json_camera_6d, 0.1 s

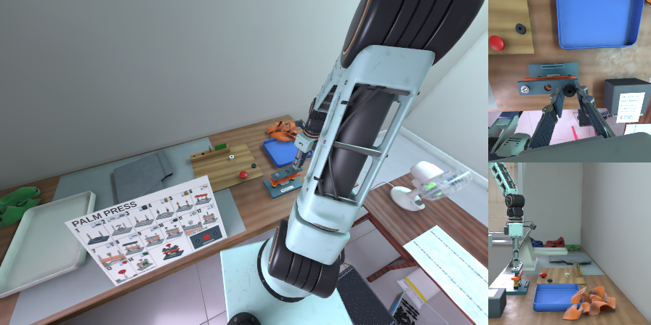R 252 3 746, 0 63 78, 81 -45 37, 28. Base. Camera 736, 0 -63 -78
{"arm": {"position": [0.252, 0.003, 0.746], "rotation": [-0.584, -0.632, 0.510, 0.812, -0.455, 0.366], "gripper": 0.028}, "base": [0.000, 0.000, 0.000]}

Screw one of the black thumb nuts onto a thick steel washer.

{"arm": {"position": [0.251, 0.003, 0.746], "rotation": [-0.289, -0.744, 0.602, 0.957, -0.227, 0.180], "gripper": 0.000}, "base": [0.000, 0.000, 0.000]}
